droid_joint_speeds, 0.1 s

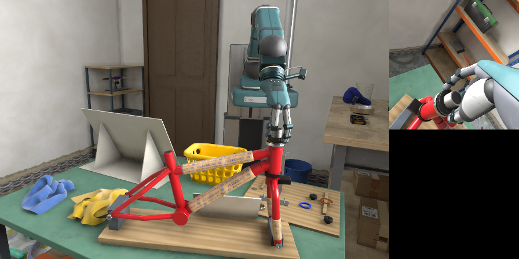R joints 5 51 65 28 0, 794 -48 1047, 0 0 -100, 100 -9 0, 14, tips -2 25 125, 33 65 125, 6 45 71. Torso joints 702. Base. Camera 1470 -212 1234, -97 -6 -26, -6 100 2

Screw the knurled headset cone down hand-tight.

[0.00, 0.00, 0.00, 0.00, 0.00, 0.98, 0.018, -0.009, 0.000, -0.017, 0.014, 0.001, 0.000, 0.000, 0.000, 0.000, 0.000, 0.000, 0.00]
